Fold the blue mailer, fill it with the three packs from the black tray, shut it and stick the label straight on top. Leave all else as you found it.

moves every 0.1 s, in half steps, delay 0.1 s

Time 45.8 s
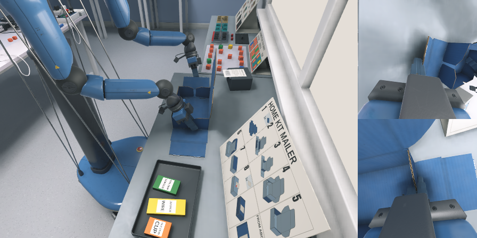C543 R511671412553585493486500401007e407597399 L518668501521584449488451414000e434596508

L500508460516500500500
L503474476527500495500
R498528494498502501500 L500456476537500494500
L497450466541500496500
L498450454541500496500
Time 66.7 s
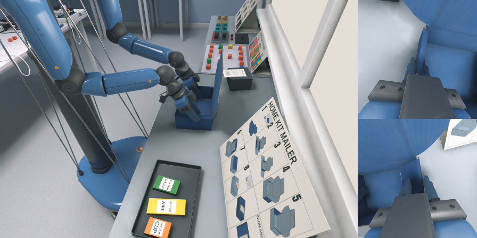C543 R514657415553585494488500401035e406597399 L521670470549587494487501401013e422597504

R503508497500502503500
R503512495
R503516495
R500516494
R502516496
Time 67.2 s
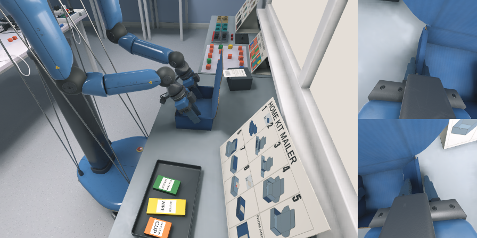C543 R514659414552585494487501401036e407597399 L521670470549587494487500401013e422597504

R502518496
R502516496
R502516499
R502516499
R502516499
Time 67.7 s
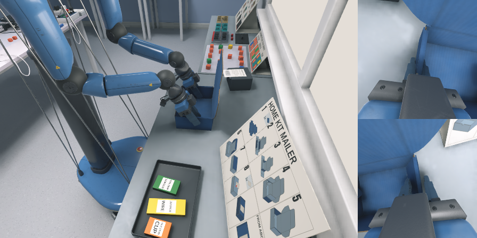C543 R514662414552585493487501401036e407597399 L521670470549587494487501401013e422597504

R502518499
R503518500
R503516500
R503514500
R501514502
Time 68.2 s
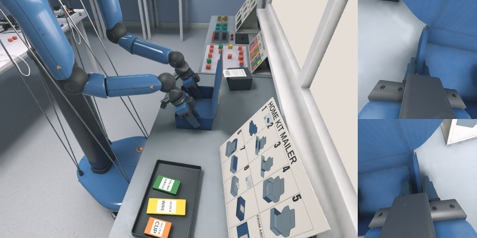C543 R514665414552585493487500401036e408597400 L521670470549587494487501401013e422597504

R503514500
R503516500
R503516500
R503512500496500501500
R503504495486500502500
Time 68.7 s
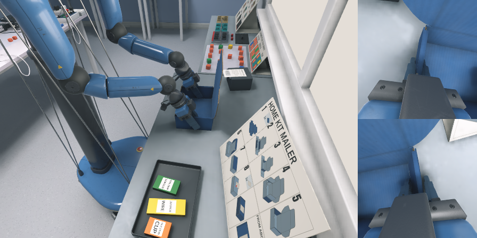C543 R514668415552585492487499401036e409597400 L521670470549587494487501401013e422597504

R502500490479500503500
R502496487474500504500
R501494486471500503500
R501496486471500503500
R503498485470502505500
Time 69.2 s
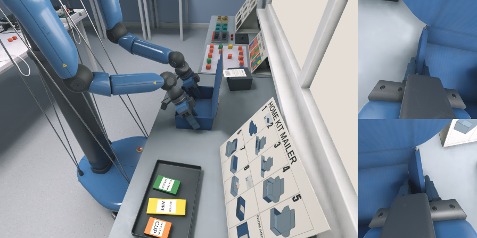C543 R514667413550582474488477403039e412596402 L521670470549587494487500401013e422597504

R503498485473502505496
R501498486477500504500
hold
hold
R503502495496502501500
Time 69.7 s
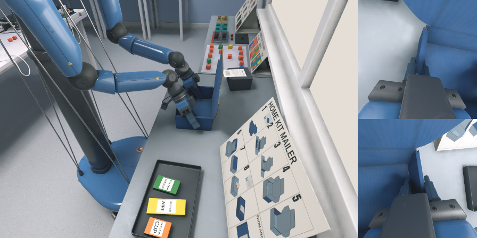C543 R513666412549579463488464407037e415596404 L521670470549587494487500401013e422597503

hold
hold
R503502495500500500490
R503502495506500500490
R503504495514500498490
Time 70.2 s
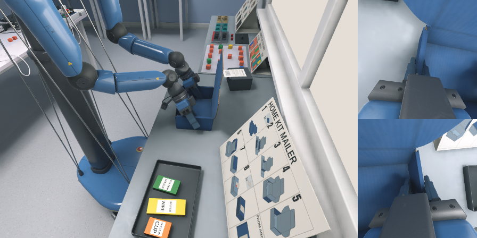C543 R513666411549580465488466407033e414596403 L521670470549587494487500401013e422597503

R504508499524500498490
R504510505529500497490
R504510505529500497485
R504510505529500497500
R504512505524502498500
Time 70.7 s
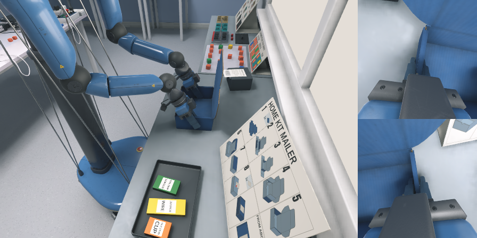C543 R514667412552585489488494401015e409597400 L521670470549587494487501401013e422597503

R504516502514502498500
R503522497
R503526497498500501495
R503534497
R502542499
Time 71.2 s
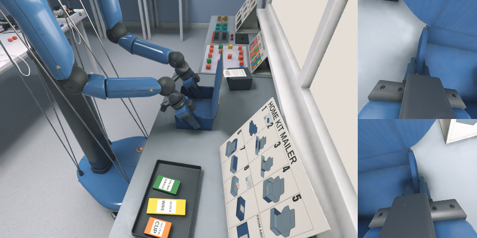C543 R514668413553585493487500401014e409597400 L521670470549587494487500401013e422597503

R500542497501500502505
R500538497
R500534497
hold
hold
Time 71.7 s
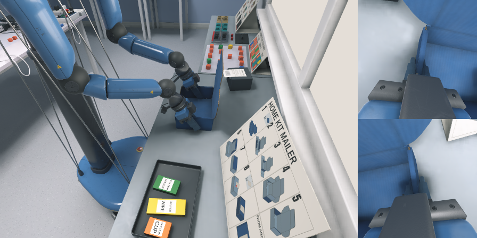C543 R514670413552585494487501401014e409597400 L521670470549587494487500401013e422597503

hold
hold
R503518497498500501518 L500512503499500496518
R503502497 L503500503498500494500
R507478499501500504500 L505478503499500498500
R507452499502500509500 L506452500500502506500
